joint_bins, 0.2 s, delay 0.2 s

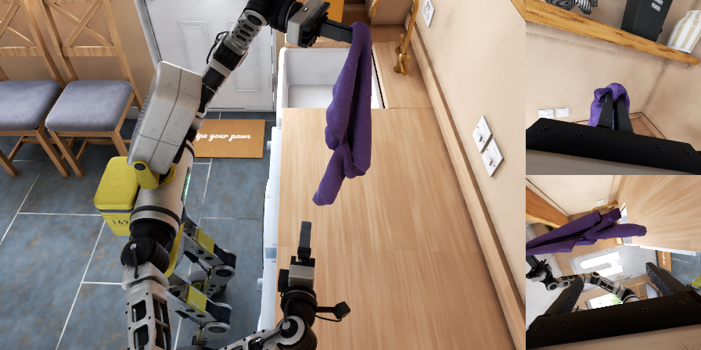R joints 104 75 -83 93 -14 70 -155, 428 -230 1257, 11 98 -17, -2 -17 -98, 110. L joints 140 24 -77 65 84 -60 30, 518 67 1578, 90 -43 -9, -43 -90 0, 5. Torso joints 417. Base. Camera 387 -644 1998, -6 64 -77, 100 4 -4

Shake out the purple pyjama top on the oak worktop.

128 128 128 128 128 128 128 255 128 128 128 128 128 128 128 7 128 128 128 128
